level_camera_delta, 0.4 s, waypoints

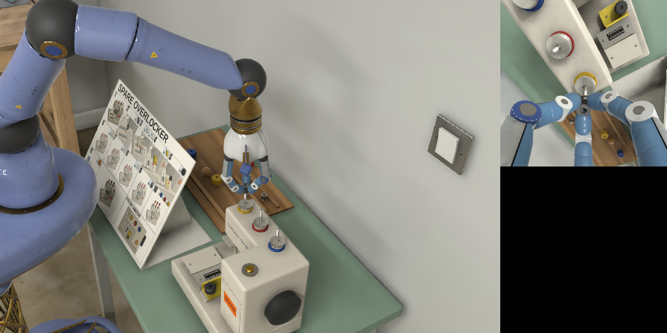R 23 761 931, 4 100 4, -87 2 50, 10, tips 0 -12 146, 11 7 146, -12 7 146. Base. Camera 1037, 2 61 79, 100 -4 0

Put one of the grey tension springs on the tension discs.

R500511501499500501490t500504498i494497497m505497498
